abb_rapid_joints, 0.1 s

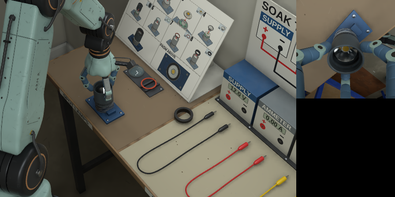R joints 12 22 115 3 35 -163, 413 -94 88, 0 0 -100, -85 52 0, 54, tips 0 -35 146, 31 17 146, -31 18 146. Torso joints 269. Base. Camera -595 -373 1169, 67 9 -73, 14 -99 0
MoveAbsJ [12.3,21.8,114.7,2.9,35.5,-163.3], vmax, fine, tool0;
g_MoveTo 54.5;
Set_thumb [0.0,-34.9,146.1];
Set_index [30.7,17.3,145.9];
Set_middle [-30.9,17.5,146.0];
Set_torso [268.7];
Set_base [0.0,0.0,0.0];

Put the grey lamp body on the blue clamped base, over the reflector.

MoveAbsJ [12.3,22.2,114.8,3.0,34.9,-163.3], vmax, fine, tool0;
g_MoveTo 39.6;
Set_thumb [0.0,-27.4,144.1];
Set_index [20.1,11.7,142.9];
Set_middle [-20.7,12.2,143.0];
Set_base [-0.2,0.1,0.0];
